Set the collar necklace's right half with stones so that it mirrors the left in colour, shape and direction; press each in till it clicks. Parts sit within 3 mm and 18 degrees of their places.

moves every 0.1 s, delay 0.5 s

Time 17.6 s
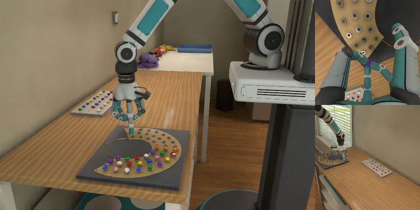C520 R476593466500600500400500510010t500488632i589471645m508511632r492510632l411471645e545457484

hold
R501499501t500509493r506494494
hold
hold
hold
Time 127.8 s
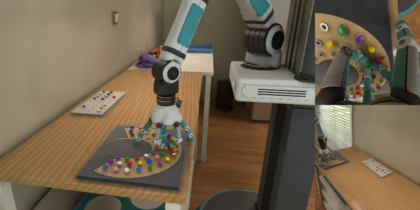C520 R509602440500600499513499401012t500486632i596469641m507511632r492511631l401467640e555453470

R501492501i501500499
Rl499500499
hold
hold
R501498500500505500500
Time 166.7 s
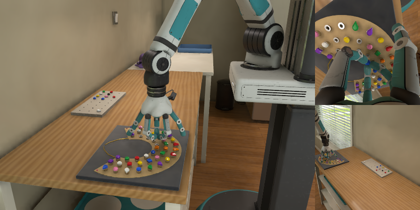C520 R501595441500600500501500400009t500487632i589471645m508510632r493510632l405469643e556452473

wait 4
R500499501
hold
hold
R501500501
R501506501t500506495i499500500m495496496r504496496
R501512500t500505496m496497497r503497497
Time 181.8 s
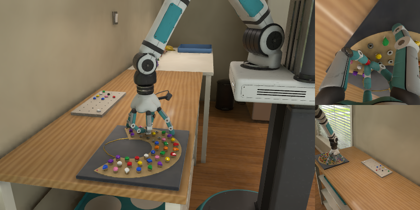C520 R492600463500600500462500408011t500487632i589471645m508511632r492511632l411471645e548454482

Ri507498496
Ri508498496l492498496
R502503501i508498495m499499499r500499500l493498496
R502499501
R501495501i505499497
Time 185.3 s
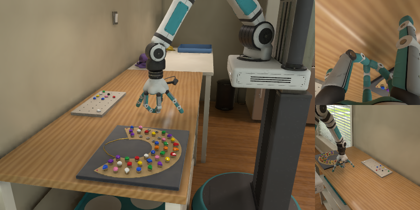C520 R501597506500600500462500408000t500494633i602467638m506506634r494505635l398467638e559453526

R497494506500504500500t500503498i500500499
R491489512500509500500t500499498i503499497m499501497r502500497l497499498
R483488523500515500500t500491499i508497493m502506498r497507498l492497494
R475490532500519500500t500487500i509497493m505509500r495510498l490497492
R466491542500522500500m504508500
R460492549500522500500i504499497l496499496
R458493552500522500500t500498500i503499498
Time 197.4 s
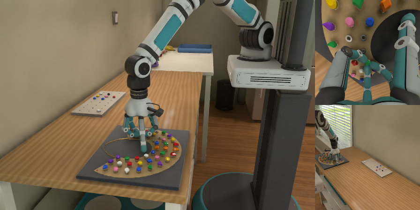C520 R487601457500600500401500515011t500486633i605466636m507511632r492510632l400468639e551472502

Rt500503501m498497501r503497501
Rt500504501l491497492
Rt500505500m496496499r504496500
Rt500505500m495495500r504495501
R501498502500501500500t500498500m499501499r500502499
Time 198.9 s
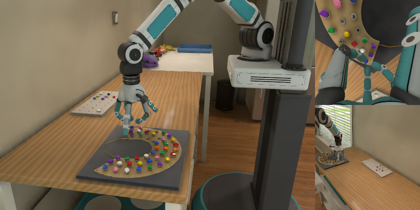C520 R478592468500600500412500548020t500482633i613464629m511514632r489515633l387463629e550468508

R461502550500531500500
R462503549500531500500
R467506544501531501500
R473508536501530501500
R482509524500522501500
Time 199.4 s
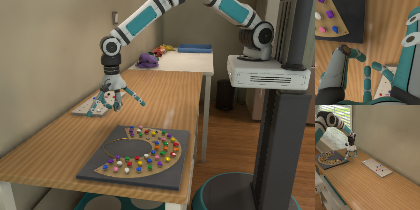C520 R454590498500600500460500592021t500481633i613464629m511515632r489515633l387463629e539475523

R490509514500514501500
R496506506500507501500
R499503503500503500500
R500501502500501500500
hold
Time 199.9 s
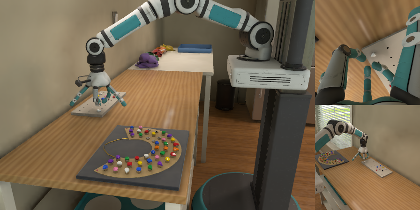C520 R438593518500600500510500600021t500481633i613464629m511515632r489515633l387463629e531487531

hold
hold
hold
R501505500
R500512500
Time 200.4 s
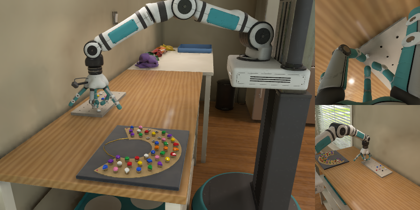C520 R436596521500600500520500598021t500481633i613464629m511515632r489515633l387463629e529492533

R500515500
R500513500
R501507500
R501501501
hold
Rt500502500m499499500r501498500
Rt500505500m497496500r503496500
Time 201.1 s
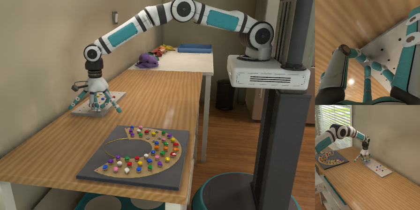C520 R435602520500600500520500598021t500481633i613464629m511515632r489515633l387463629e527496533

Rt500505500r503496500
Rt500505500m497496500r503496500
Rt500502499m499499499r501498499
Rt500506495i496501503m497495496r504495496l503501503
Rt500511491i494502505m494492492r506492492l506502505
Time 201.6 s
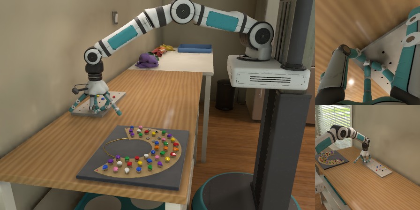C520 R435603520500600500520500598020t500482633i613464629m511515632r490514633l387463629e527497533

R501497500t500511491i494502505m494491492r507491491l506502505
R501495500t500511492i494502505m494492493r506491493l506502505
R501492501i494502505l506502505
R502490501i494502504r507492493l506502504
R501486501t500510492i494502504l506502504
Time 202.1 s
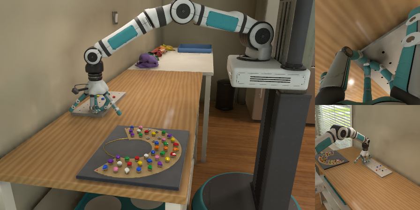C520 R435603520500600500520500598009t500488632i611464631m508510632r493510632l389464630e527497533

R501484501t500509493i493502504m495492494r506492493l506502504
R501489501i493502504r506493493l507502504
Ri494502504m495493494l507502504
Rt500508494i495501503r506493494l507502504
Ri495501503m496493495l506502503
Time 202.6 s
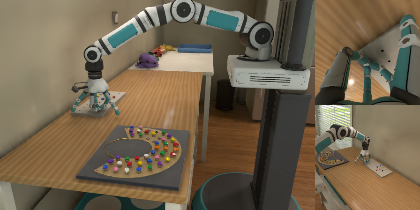C520 R435600520500600500520500598009t500488632i601467638m507511632r492510632l398467638e528494533

R503497500i496501502r506494494
R506493497500496500500
R511488492500489500500
R520487484500481500500t500507494m496494495
R529489476500475500500
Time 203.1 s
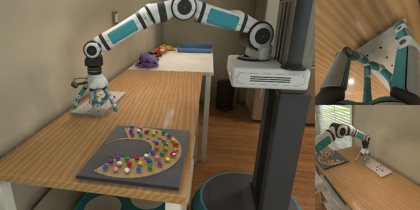C520 R435596521500600500520500598009t500488632i593470643m507511632r492510632l407470643e528493533

R539491468500472500500
R545492464500471500500
R547494462500471500500
R547496462500471500500
R547498462500471499500
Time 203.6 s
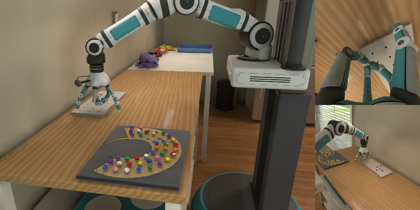C520 R440593517500600500504500600009t500488632i590471645m507510632r493510632l411471645e531486531

R548499462500472499500
R548501462499472499500
R546502462499471499500
R540504467500471500500
R534506473500473500500
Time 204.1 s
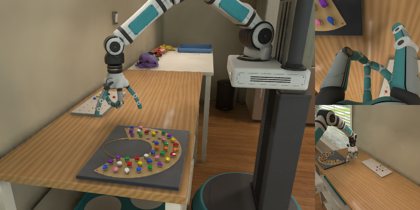C520 R463590497499600500452499588009t500488632i590471645m507510632r493510632l411471645e544469522

R523508483499480499500
R513508491499487499500
R507506496500493500500
R504503498500497500500
hold
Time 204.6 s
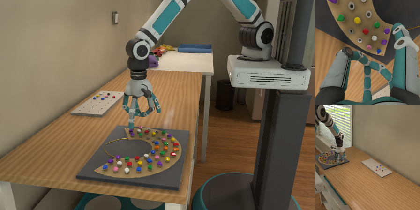C520 R487591476499600500413499550009t500488632i590471645m507510632r493510632l411471645e555461513

hold
hold
hold
hold
hold
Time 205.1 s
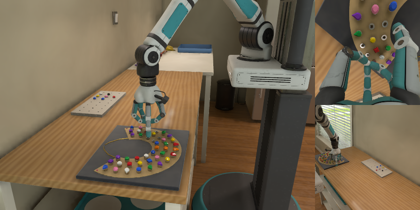C520 R494595471500600500404500528009t500488632i590471645m507510632r493510632l411471645e556461509

hold
R502506500t500505496m497495496r505496496
R502512500t500504497m498496497r504497497
R501512500t500503498m498497498r503498498
R501507500t500502498m499498498
R502505501r502499498l499500500
R501504501t500502499i502500499m499498499l497499499
R501504501i504499498r502499499l496499498
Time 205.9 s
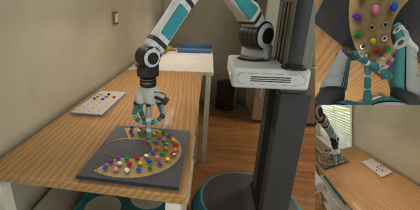C520 R494598471500600500404500528009t500488632i590471645m508510632r493510632l411471645e555463509

R501505501t500501499i505499498l495498497
R501506500i505498497r501499499l495498497
R501506500i506498497m498499499l495498497
Rm499499499l496499498
Ri505499497l497499498
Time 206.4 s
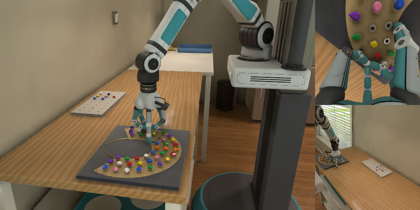C520 R494601470500600499404500528010t500487632i591470644m508511632r493511632l409470644e554464508

R502501501l497499498
R502497501
R502494500i502499499m501499500
R501491500
R501489501l499500499
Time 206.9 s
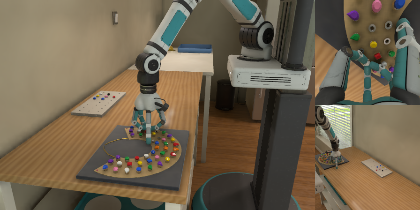C520 R494602470499600499404499529009t500487632i598468640m507510631r492510632l402468640e554465508

R501490501m499500500r500499500
R501493501r500499500
R501495501t500500501i512496490m499500501r500500501l488496491
Rt500503502m498497501r502497501l488496491
Rt500504501i509497492m497497500
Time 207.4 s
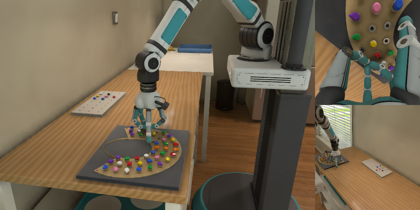C520 R494600470500600500404500528008t500488631i601467639m508510632r493510632l400467639e554464508

Rt500505500m497496500r503496500
Rt500505500m496496501r504495501
R501498501t500497500m500501499r500501499
R498494506t500492500m502505499r498505498
R493489512t500489500m504508499r496508498
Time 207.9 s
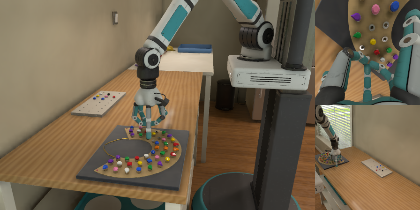C520 R494597470500600500404500528004t500491633i612464630m507508633r493508633l388464630e556462509

R486487523t500491500m504508500r496508500
R479489534500499500500m503505500r497505500
R472491545
R466492551
R464494554
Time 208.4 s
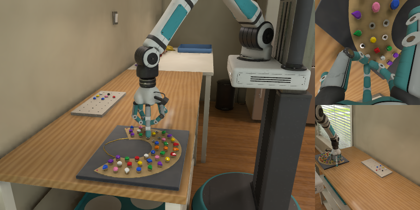C520 R492595473500600500404500528011t500486633i613463629m508510633r492510633l388464629e556461511

R465495554
R465496554500499501500
R465496554
R465498555
R465499554
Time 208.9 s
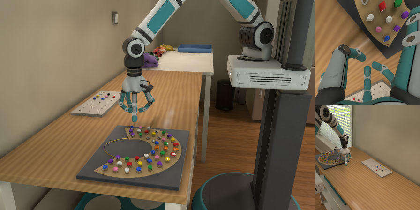C520 R478591494500600500404500528022t500481633i613463629m511515633r489515633l388464629e552461520

R465501554
R465502554
R465503554501499500500
R466504553
R470506547
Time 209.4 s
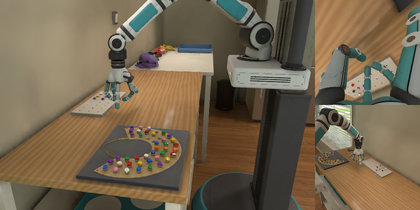C520 R459590523500600499404500527022t500481633i613463629m511515633r489515633l388464629e543467533

R476507539500500501500
R484508526
R491508514
R497506507
R499502504
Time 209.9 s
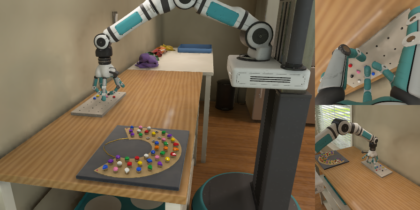C520 R440592552501600500403501526022t500481633i613463629m511515633r489515633l388464629e532482546

R500500502
hold
hold
hold
hold
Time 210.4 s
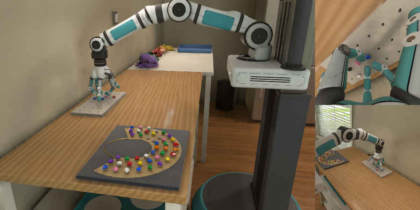C520 R433596562500600500403500526022t500481633i613463629m511515633r489515633l388464629e527495552

R501506500
R500513501
R500515501
R501512501
R502507500
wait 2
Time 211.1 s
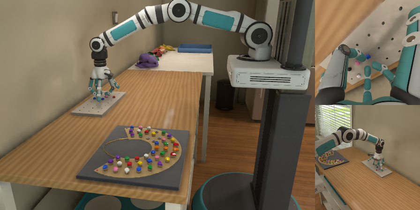C520 R433598562500600500403500526022t500481633i613463629m511515633r489515633l388464629e527498552

Rt500502500m499498500r501498500
R501499501t500505500m497496500r503496500
Rt500505500m497496500r503496500
Rt500505500m497496500r503496500
Rt500504497i499501502m497496497r502497497l501500501
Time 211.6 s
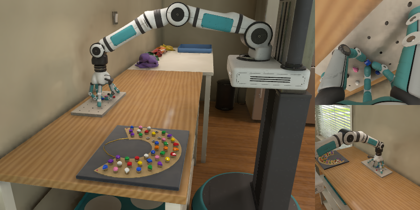C520 R432603562500600500403500526022t500481633i613463629m511515633r489515633l388464629e526500552

Rt500508493i496501504m495493493r505493494l506502505
Rt500510491i494502505m494491491r506492492
R501497501i494502505m494492493r505493494l506502505
R501495501i494502505r506492494l506502505
R501492500t500510493i494502505m494491493l506502505
R502490500i494502504l506502504
